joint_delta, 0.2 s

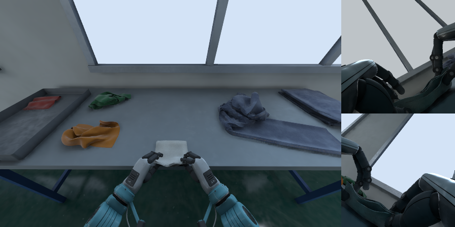R joints -9 23 -29 132 -34 -11 49, 422 -53 38, 67 49 -55, 54 17 82, 0, tips 16 34 126, 20 49 125, 4 49 126. L joints -9 21 -29 131 -29 -10 43, 422 48 37, 67 -50 -55, -54 18 -83, 18, tips 15 -26 125, 21 -68 125, 4 -50 126. Torso joints 205. Base. Head 0 40. Camera 197 0 468, 77 0 -64, 0 -100 0

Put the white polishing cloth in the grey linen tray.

R623618430540589378559501t501526490i500486494m501492496 L619611438540578377568488t501489498i500506499m500502498
